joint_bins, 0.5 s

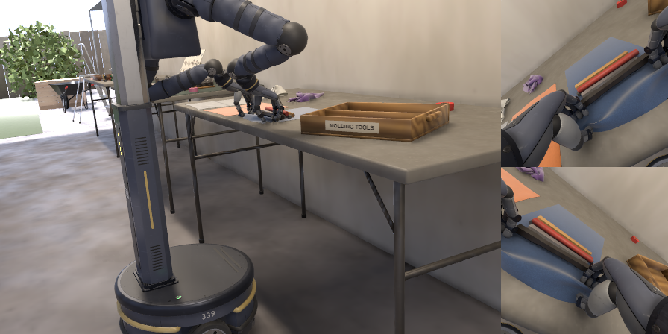R joints 57 40 -113 130 2 -85 111, 351 -101 814, 4 7 -100, 100 -3 4, 24, tips 16 31 122, 21 69 125, 4 71 124, -12 71 121, -28 73 109. L joints -16 15 -32 130 -15 -73 35, 353 92 813, 4 -7 -100, -100 3 -4, 23, tips 16 -32 122, 21 -69 125, 4 -71 124, -13 -71 122, -28 -74 110. Torso joints 738. Base. Camera -418 -1678 1086, 39 89 -25, 91 -42 -8

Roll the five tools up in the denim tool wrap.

129 128 129 126 130 130 127 96 127 127 129 128 125 128 128 126 128 128 126 128 128 127 128 130 127 129 127 129 127 127 90 128 128 129 128 129 129 128 131 128 128 130 128 128 129 128 128 128 128 128
